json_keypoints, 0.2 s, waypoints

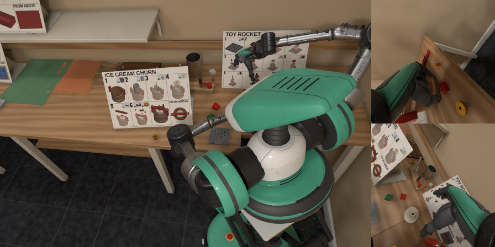R 457 -196 273, 0 0 -100, 100 0 0, 96, tips 15 -12 123, 21 106 124, 4 106 125, -13 107 122, -28 104 102. L 282 -263 59, 35 -36 -87, 72 69 0, 29, tips 15 -16 124, 15 -77 125, 6 -43 75, -10 -40 66, -22 -39 59. Base. Camera -219 371 1076, 57 -21 -79, -49 -86 -12
{"right": {"points": [456.7, -196.0, 393.1, 398.6, -195.9, 273.1, 514.6, -195.9, 273.1], "thumb": [14.9, -12.0, 123.1], "index": [21.1, 105.6, 124.2], "middle": [3.9, 106.2, 125.3], "ring": [-12.6, 106.7, 121.6], "little": [-28.2, 104.3, 102.2]}, "left": {"points": [240.2, -219.1, 163.0, 299.5, -245.5, 59.1, 263.9, -279.7, 59.2], "thumb": [15.1, -15.9, 124.0], "index": [14.9, -77.1, 125.3], "middle": [6.4, -43.5, 74.6], "ring": [-9.9, -40.0, 66.4], "little": [-21.6, -39.5, 59.1]}, "base": [0.0, 0.0, 0.000]}

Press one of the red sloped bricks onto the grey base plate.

{"right": {"points": [456.7, -195.8, 393.1, 398.6, -195.8, 273.1, 514.6, -195.8, 273.1]}, "left": {"points": [240.3, -218.9, 162.9, 299.5, -245.1, 58.9, 263.7, -279.4, 59.0], "thumb": [15.3, -15.9, 124.0], "index": [15.3, -76.8, 125.2], "middle": [6.5, -43.5, 74.7], "ring": [-9.9, -39.5, 66.0], "little": [-21.4, -39.5, 59.1]}, "base": [0.0, -0.1, 0.000]}
